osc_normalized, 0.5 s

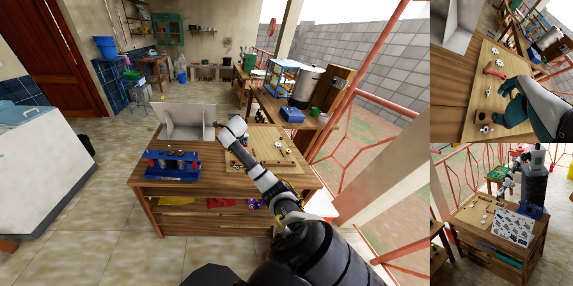R 469 -557 928, -2 -1 -100, 46 -89 0, 44, tips 15 18 124, 24 76 126, 6 77 126, -10 40 66, -22 39 60. Base. Head -40 36. Camera 86 -62 1432, 59 -52 -62, -64 -76 3

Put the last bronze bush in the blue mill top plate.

[-0.226, -0.405, -0.103, 0.005, -0.006, -0.255, 0.07, 0.000, 0.000, 0.000, 0.000, 0.000, 0.000, 0.000, 0.000, 0.000, 0.000, 0.000, 0.000, 0.000, 0.000, 0.000, 0.000, 0.000, 0.000, 0.000, 0.000]
